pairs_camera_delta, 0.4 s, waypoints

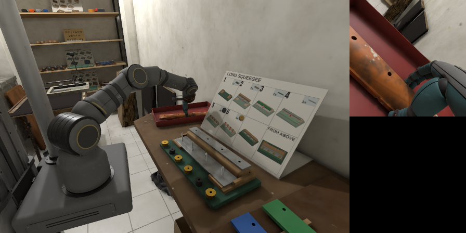R 63 -14 1047, 5 91 40, -6 -40 91, 50, tips 12 7 104, 17 70 105, 4 70 105. Base. Camera 1280, -5 -91 -40

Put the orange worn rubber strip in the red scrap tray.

position x=-2 y=-30 z=-14 rotation rx=+0.1 ry=+0.4 rz=+0.1 grip=+17 thumb thumb_x=+0 thumb_y=-7 thumb_z=+0 index index_x=+0 index_y=+9 index_z=+0 middle middle_x=+0 middle_y=+8 middle_z=+0 | base forward=+0 left=+0 turn_left=+0.0
